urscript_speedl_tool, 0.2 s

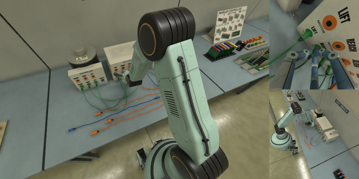R -75 610 555, -28 65 71, 68 -38 63, 9, tips 0 -14 147, 8 4 145, -11 9 147. Base. Head -22 55. Camera 670, 0 82 57, 100 0 0

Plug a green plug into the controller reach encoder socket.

speedl(in_tool([0.005, 0.001, 0.006, 0.00, 0.00, 0.00]), a=5)
rq_move(255)
set_thumb([0.000, 0.000, 0.000])
set_index([0.000, 0.000, 0.000])
set_middle([0.000, 0.000, 0.000])
set_base([0.000, 0.000, 0.00])
set_head([0.00, 0.00])
